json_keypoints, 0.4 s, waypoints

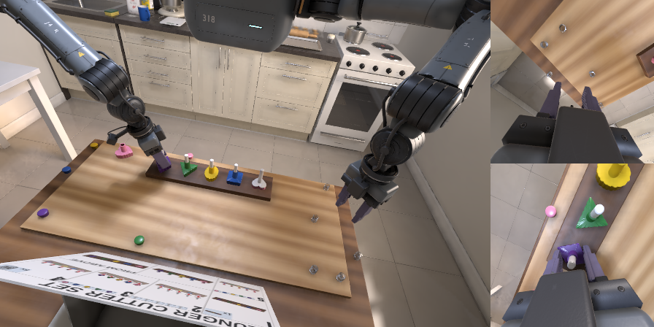R 309 -160 64, -18 26 -95, 81 59 1, 42. L 444 383 158, 0 0 -100, -77 -64 0, 42. Base. Camera 828 133 604, -73 -4 -69, -16 98 11
{"right": {"points": [330.6, -191.8, 177.7, 284.2, -178.6, 63.6, 334.4, -142.2, 64.2]}, "left": {"points": [443.3, 382.7, 278.3, 419.8, 363.2, 158.2, 467.5, 403.1, 158.5]}, "base": [0.0, 0.0, 0.000]}

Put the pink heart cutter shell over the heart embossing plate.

{"right": {"points": [333.2, -205.5, 208.2, 286.9, -191.4, 94.0, 344.3, -168.0, 90.5]}, "left": {"points": [443.1, 382.9, 277.9, 419.6, 363.3, 157.7, 467.3, 403.2, 158.0]}, "base": [0.0, 0.3, 0.000]}
